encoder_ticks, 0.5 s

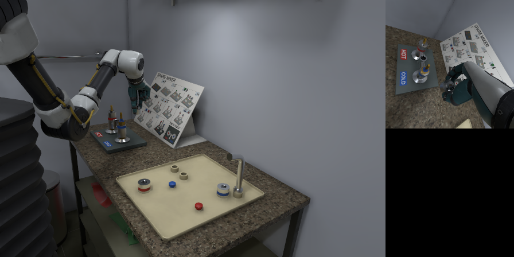R joints 27 -2 97 5 -87 -11, 558 -198 189, 0 0 -100, 98 21 0, 33, tips 15 22 125, 24 69 125, 6 70 126, -10 43 56, -22 42 51. Torso joints 460. Base. Camera -400 -671 512, 91 22 -36, 26 -97 5
2350,2026,3152,2106,1056,1927,33,15,22,125,24,69,125,6,70,126,-10,43,56,-22,42,51,460,0,0,2048

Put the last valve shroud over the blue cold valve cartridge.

2349,2027,3154,2108,1057,1928,17,15,31,122,24,65,124,6,65,124,-10,42,56,-22,42,51,460,0,0,2146
